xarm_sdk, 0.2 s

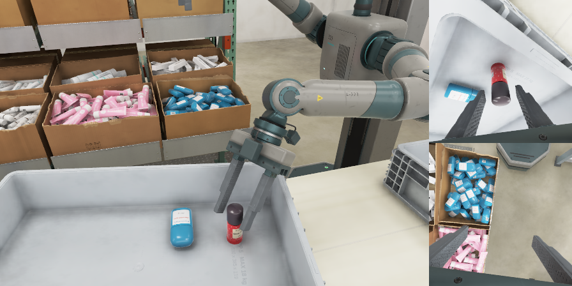R 711 -141 1196, 0 0 -100, 0 100 0, 128. L 773 644 891, 48 28 -83, -50 87 0, 60. Camera 922 1092 1347, -21 -83 -51, -97 26 -2
right.set_servo_cartesian([711.0, -140.7, 1196.0, -179.9, -0.2, -180.0])
right.set_gripper_position(850)
left.set_servo_cartesian([773.4, 644.5, 891.4, 179.9, 34.0, -150.0])
left.set_gripper_position(401)

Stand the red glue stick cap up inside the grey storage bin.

right.set_servo_cartesian([710.6, -140.9, 1196.5, -179.9, -0.1, -180.0])
left.set_servo_cartesian([769.6, 644.4, 904.6, 179.9, 34.1, -150.1])
